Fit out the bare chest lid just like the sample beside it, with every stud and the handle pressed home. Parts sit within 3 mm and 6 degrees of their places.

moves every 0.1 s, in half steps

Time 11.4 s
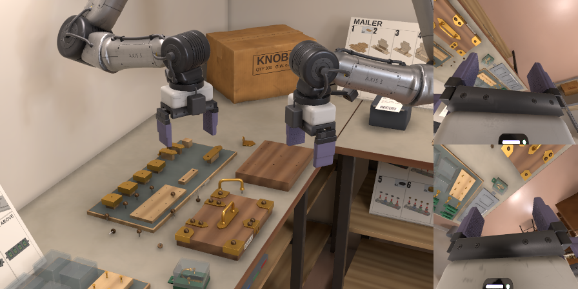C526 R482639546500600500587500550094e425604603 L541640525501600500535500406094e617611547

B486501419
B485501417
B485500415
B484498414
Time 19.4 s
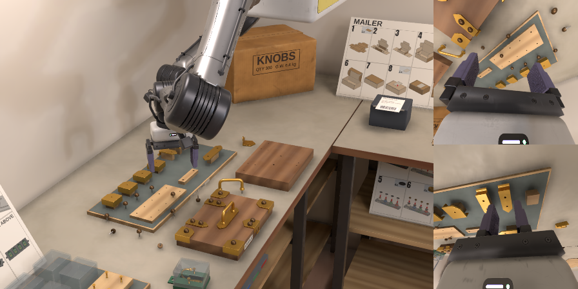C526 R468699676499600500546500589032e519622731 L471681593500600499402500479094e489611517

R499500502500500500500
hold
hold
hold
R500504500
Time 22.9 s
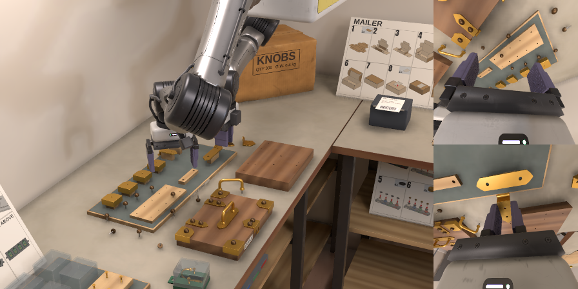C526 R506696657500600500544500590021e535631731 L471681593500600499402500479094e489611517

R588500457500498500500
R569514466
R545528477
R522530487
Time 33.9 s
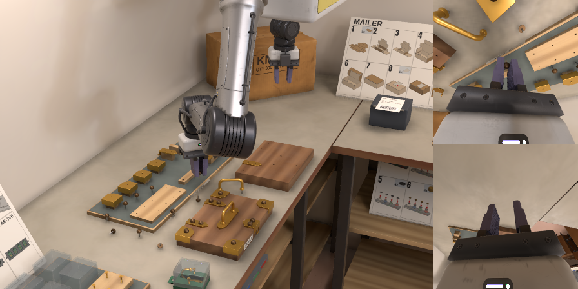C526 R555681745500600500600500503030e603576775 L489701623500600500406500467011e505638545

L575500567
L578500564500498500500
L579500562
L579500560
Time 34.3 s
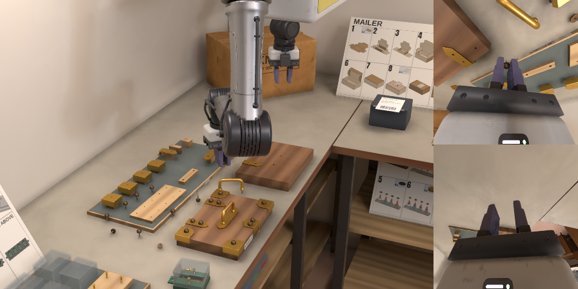C526 R555681745500600500600500503030e603576775 L505701637500600500406500466011e515643557

L575498561
L568498557
L549498542
L529500524
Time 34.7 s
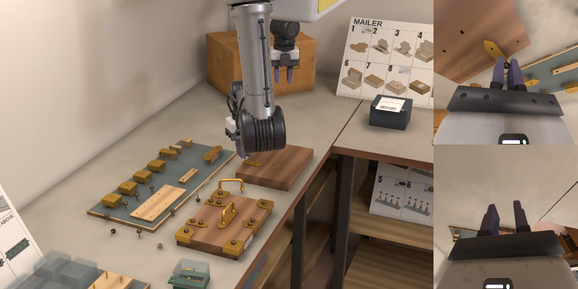C526 R555681746500600500600500503030e603576775 L519701649500600500406500466011e524645567

L512500509
L503500503
hold
L499500502
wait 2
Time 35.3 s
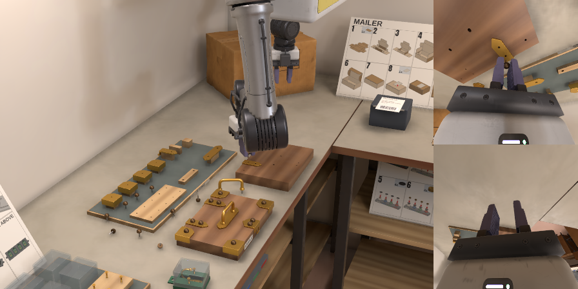C526 R555681745500600500600500503030e603576775 L521701650500600500406500466011e525646569

hold
L500502500
L499504502
L499510502501500502500
L499514502
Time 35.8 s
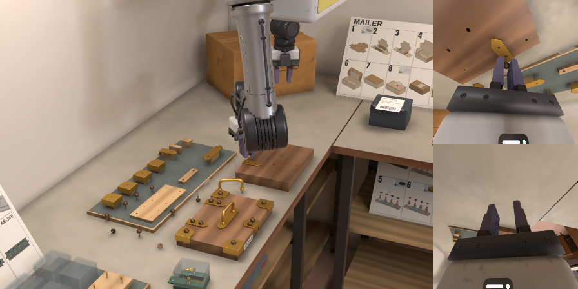C526 R555681746500600500600500503030e603576775 L520702651499600500406499466011e525646569

L501516498
L501512498
L500508500
hold
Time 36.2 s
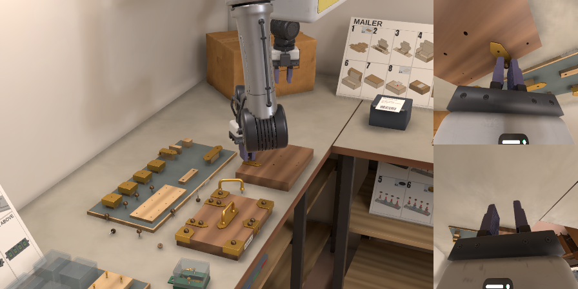C526 R555681745500600500600500503030e603576775 L521705650499600500406499466011e525646569

hold
L500502500
hold
L502502501
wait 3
L501502502
hold
L501506502
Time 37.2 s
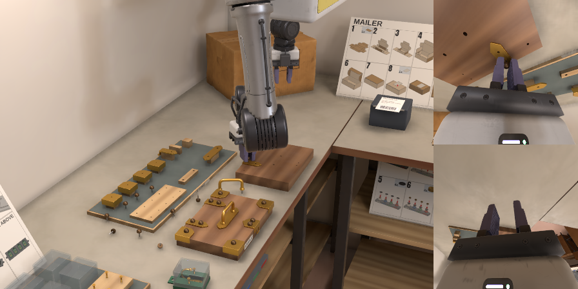C526 R555681745500600500600500503030e603576775 L521705650499600500406499466011e525646570

L502508501
hold
L502504501
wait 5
L502504501
hold
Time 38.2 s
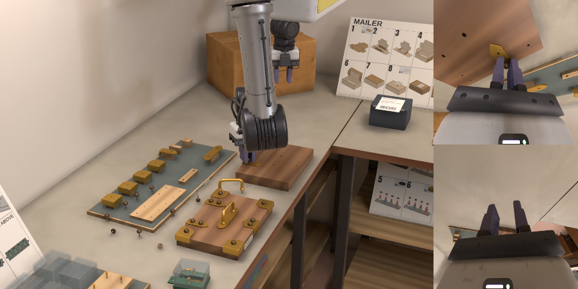C526 R555681745500600500600500503030e603576775 L521706650499600500406499466011e525646570

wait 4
L501504502501500498514
L501504502501500498505
hold
hold
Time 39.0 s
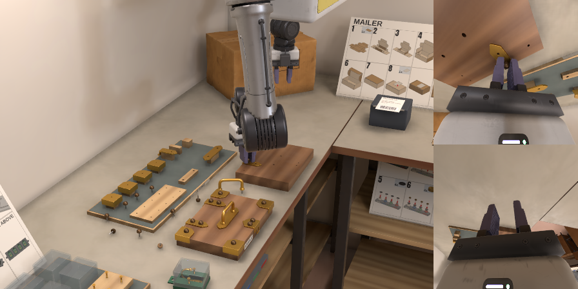C526 R555681745500600500600500503030e603576775 L521706650499600500406499466011e525646570

hold
hold
hold
L498498499
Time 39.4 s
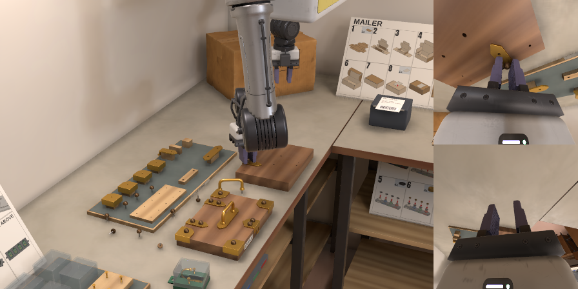C526 R555681745500600500600500503030e603576775 L521707651499600500406500466016e525646570

L498494499
L498488499
L501484498
L501486498498500499500
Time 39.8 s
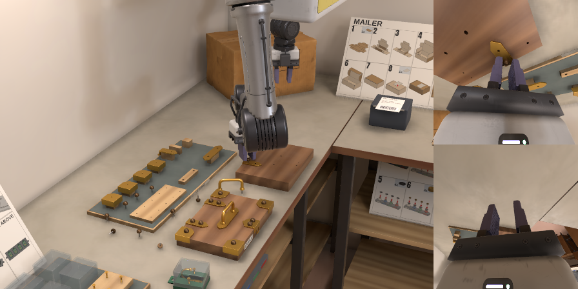C526 R555681745500600500600500503030e603576775 L521704650500600500406500466016e525646569

L500490500
hold
hold
L501500498500500500484
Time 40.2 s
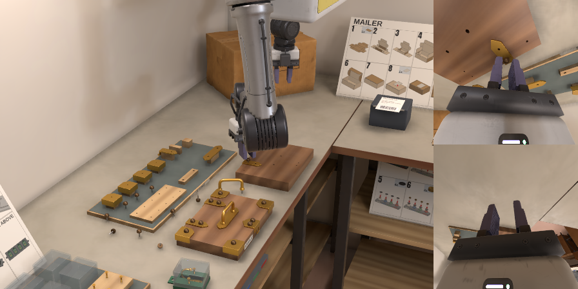C526 R555681745500600500600500503030e603576775 L521703651500600500406500466016e525646570

hold
hold
hold
hold
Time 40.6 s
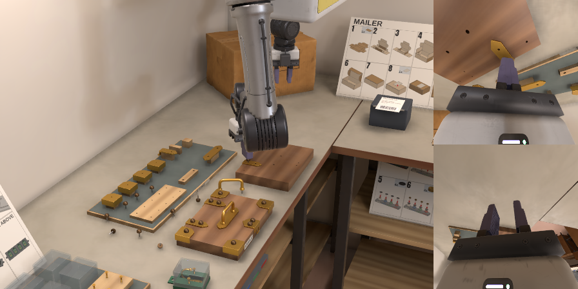C526 R555681745500600500600500503030e603576775 L521703650500600500406500466000e525646569

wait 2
L500502500
L500506500
L499510502
L499512502
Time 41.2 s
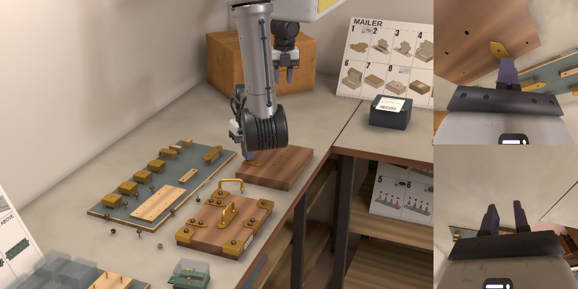C526 R555681745500600500600500503030e603576775 L521704651500600500406500466000e525646570

L500516500
L501518498
L500516500
L500514500
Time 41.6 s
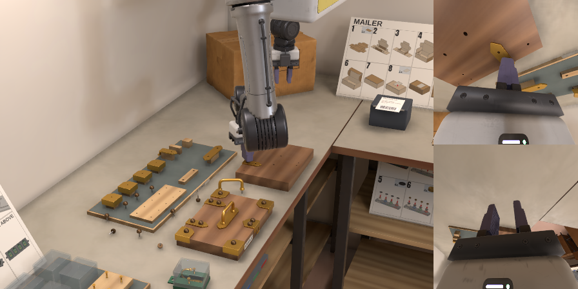C526 R555682745500600500600500503030e603576775 L521705650500600500406500466000e525646570

hold
hold
L500516500
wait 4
L500508500
L498498499
L495482497500504500500
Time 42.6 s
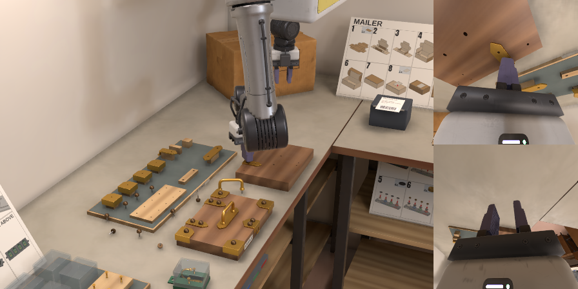C526 R555682745500600500600500503030e603576775 L521705650500600499406500466000e525646570

L486468492500510500526
L462472480500528500500
L438484467500546500500
L417494455500558500500
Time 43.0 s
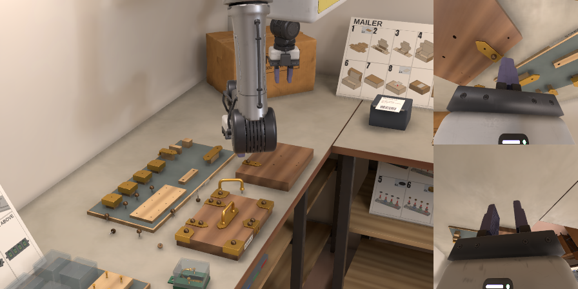C526 R555681746500600500600500503030e603576775 L513700646500600499401499486002e516645565

L408500449500566500500
L404504448500568500500
L404506448500570500500
L405506446501570498500
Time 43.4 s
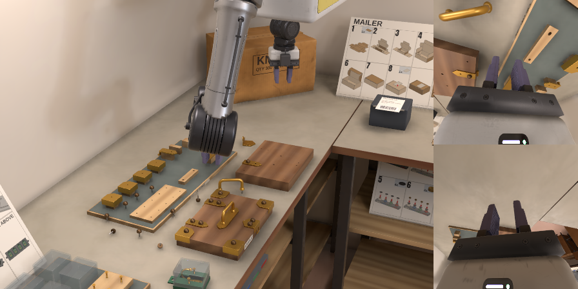C526 R555681745500600500600500503030e603576775 L493700636499600500406499535026e493640555

L405504444501570498500
L405504446500568500500
L406504449500568500500
L407504451500566500500
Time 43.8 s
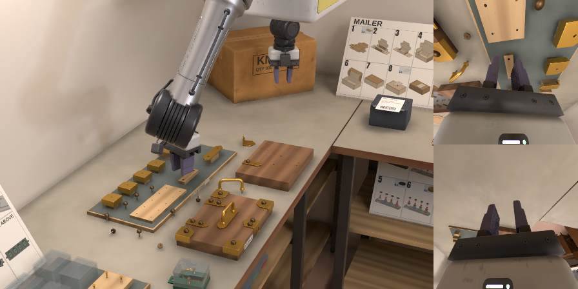C526 R555681745500600500600500503030e603576775 L473701624500600500435500576026e474629547

L413504452500562500500
L437502465500546500500
L462500480500530500500
L484500492500514500500
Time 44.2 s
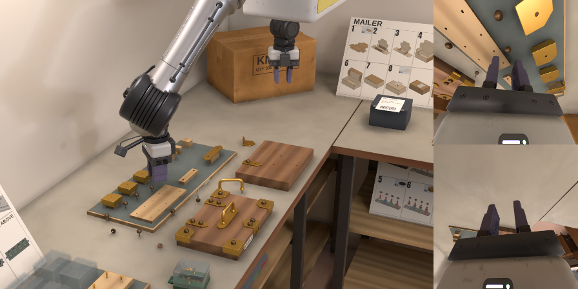C526 R555681745500600500600500503030e603576775 L459702616500600500465500594026e465621543

L495500497500504500500
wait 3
L499500502
hold
hold
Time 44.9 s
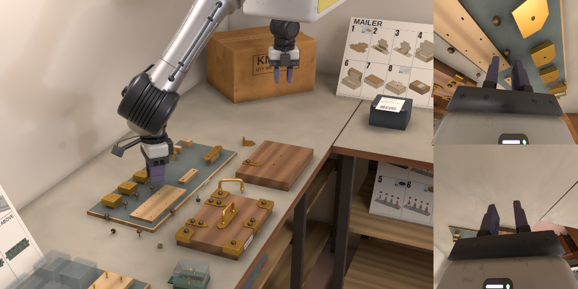C526 R555681745500600500600500503030e603576775 L458702616500600500467500594026e464620543

hold
L502506501
L502512501
L501522502
L499528502
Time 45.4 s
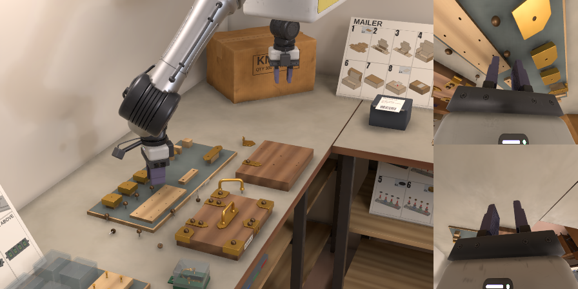C526 R555681745500600500600500503030e603576775 L458704616500600500467500594026e465621544

L500526500
L499520498
L499514498
L500508500
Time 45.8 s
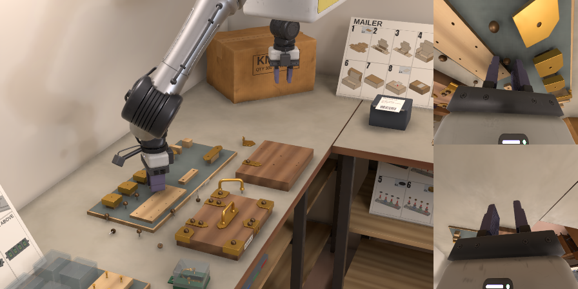C526 R555681745500600500600500503030e603576775 L458709616500600500467500594026e466623545

hold
hold
L500500500500500500481
hold
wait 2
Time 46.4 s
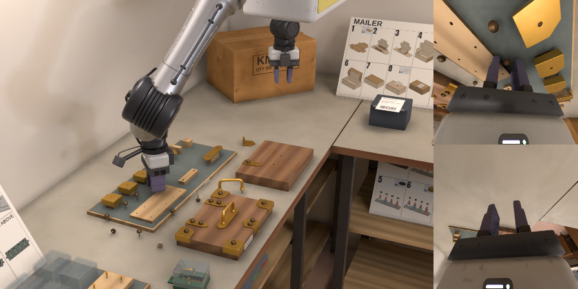C526 R555681745500600500600500503030e603576775 L458709616500600500467500594020e466623546

hold
hold
hold
hold
L501494498
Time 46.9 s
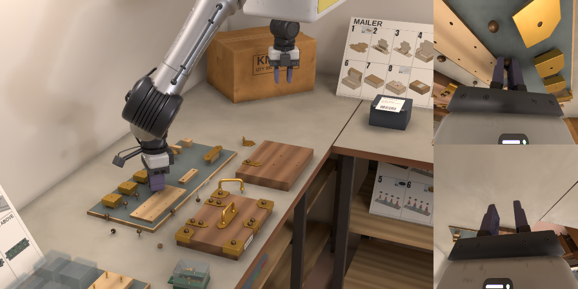C526 R555681745500600500600500503030e603576775 L458709616500600500467500594011e466623546

L501484498
L506474502
L516468508500502500500
L541472519500506500500
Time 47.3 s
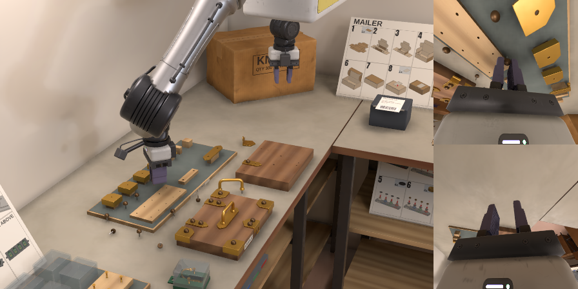C526 R555681745500600500600500503030e603576775 L461703617500600500468500595011e465622544

L565482527500508500500
L584492536500508500500
L591496540500508500500
L595498541500510500500
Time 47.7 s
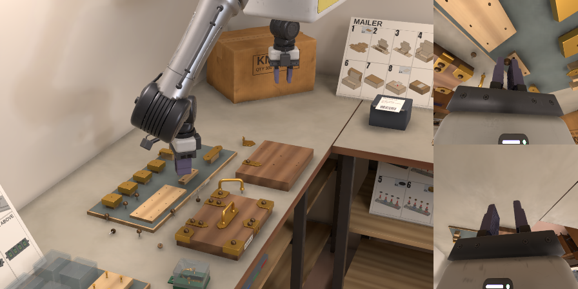C526 R555681746500600500600500503030e603576775 L478701625500600500474500597011e470627548

L595500541500510500500
L595502541500508500500
L592502543500508500500
L593500541500510500500
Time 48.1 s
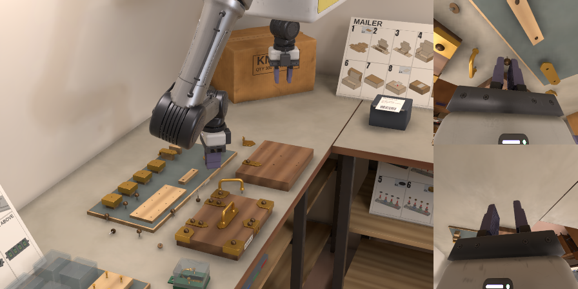C526 R555681745500600500600500503030e603576775 L498702634499600500481500598011e478635556

L593498539500510500500
L593498539500510500500
L593496541500510500500
L589496540501508498500
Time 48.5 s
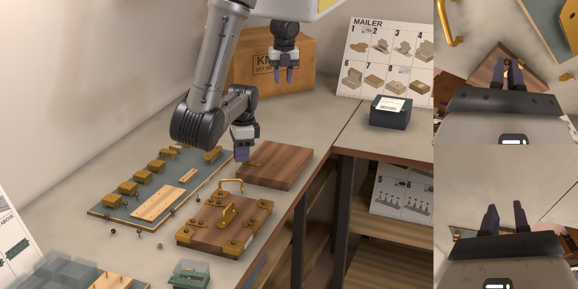C526 R555681745500600500600500503030e603576775 L518701642499600500488500599011e488642566

L580496535501508498500
L556498523500506500500
L531500514500504500500
L515500506
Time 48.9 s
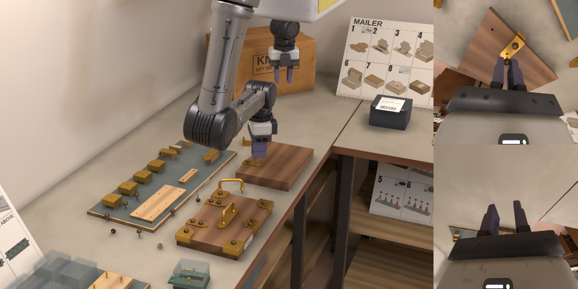C526 R555681745500600500600500503030e603576775 L529701647500600500492500600011e495645573

L505500503
hold
hold
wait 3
L501504498
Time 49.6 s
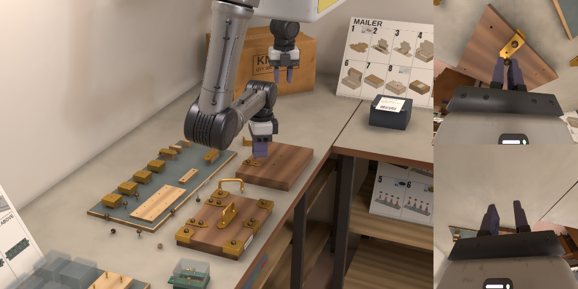C526 R555681745500600500600500503030e603576775 L529701647500600501492500600011e495645573

L501508498
L502514499
L502518501502500499500
L500518500
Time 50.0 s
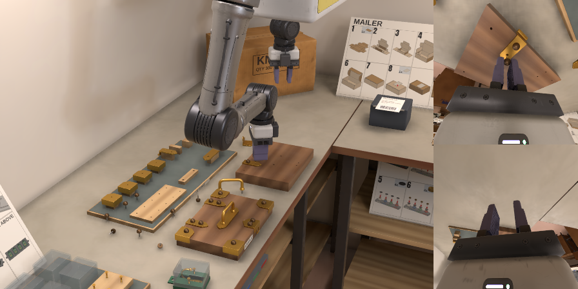C526 R555681746500600500600500503030e603576775 L530704647501600501492499600011e495645573

L498516499
L500510500
L500506500
L500504500
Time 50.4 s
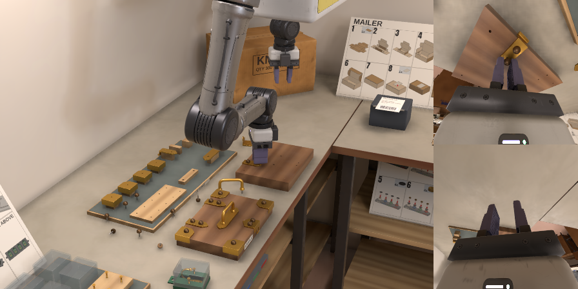C526 R555681745500600500600500503030e603576775 L529706647501600502492499600011e496645573

hold
hold
L500502500
hold
L500504500
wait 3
L500504500
L500506500
L500506500500500500514
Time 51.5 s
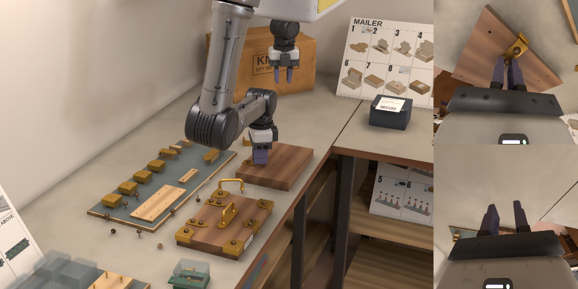C526 R555681745500600500600500503030e603576775 L529706647501600502492498600011e496645573

L500506500500500500505
hold
hold
hold
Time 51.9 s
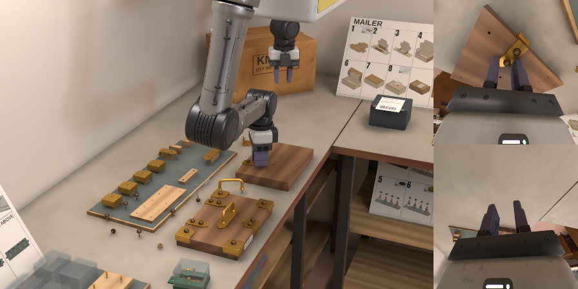C526 R555681746500600500600500503030e603576775 L529707647501600502492499600025e496645573

hold
hold
L500496500
L500494500
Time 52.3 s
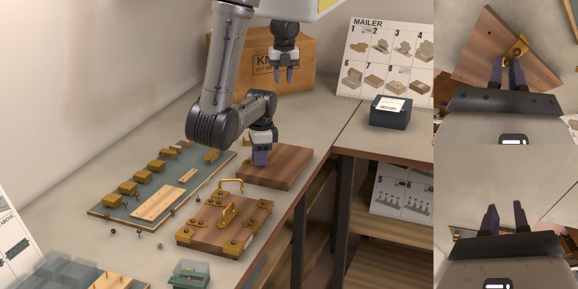C526 R555681745500600500600500503030e603576775 L529707647501600502492498600016e496645573

L500488500
L500486500498500501500
L500486500
L501490502
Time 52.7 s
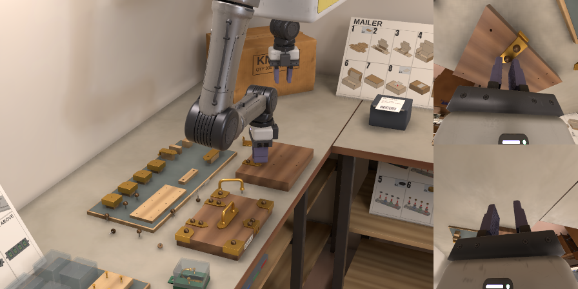C526 R555681745500600500600500503030e603576775 L529704647500600501492499600016e496645573

L500496500
hold
L500500500499500502484
L500500500
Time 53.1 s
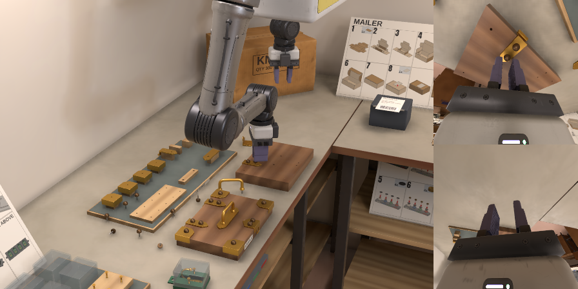C526 R555681745500600500600500503030e603576775 L529704647500600500492500600016e496645573

hold
hold
hold
hold
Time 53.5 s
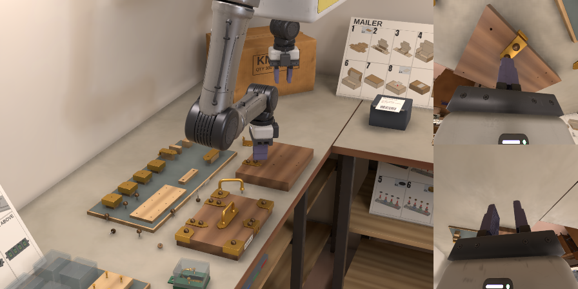C526 R555681745500600500600500503030e603576775 L529704647499600500492500600000e496645573

hold
L500504500
L500508500
L500512500
L501518498
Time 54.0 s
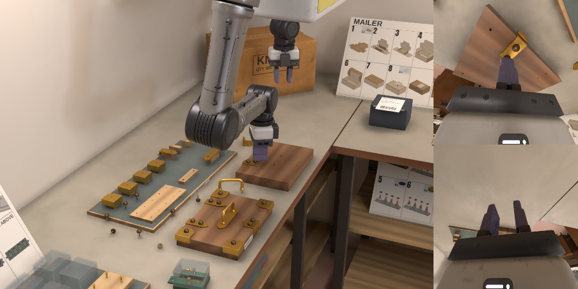C526 R555681745500600500600500503030e603576775 L529704647499600500492499600000e496645574

L501520498
L500516500
L500516500
hold
hold
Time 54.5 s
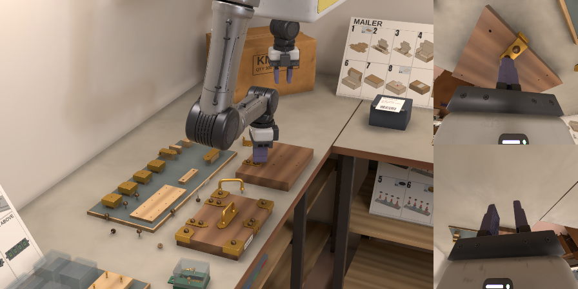C526 R555682745500600500600500503030e603576775 L529705647498600500492499600000e496645574

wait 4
L500508500
L500498500
L496480501
L486462505501504498536
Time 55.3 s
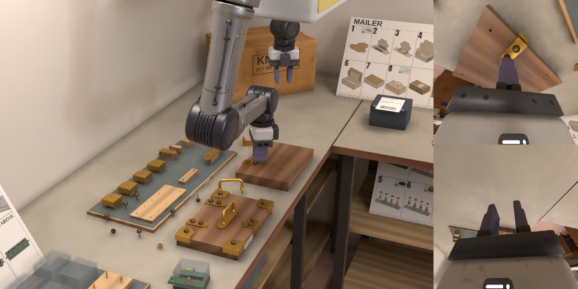C526 R555681746500600500600500503030e603576775 L529704647499600500492500600000e496645574

L462462511501510498500
L440476517500514500500
L417488524500518500500
L406496529498522499500
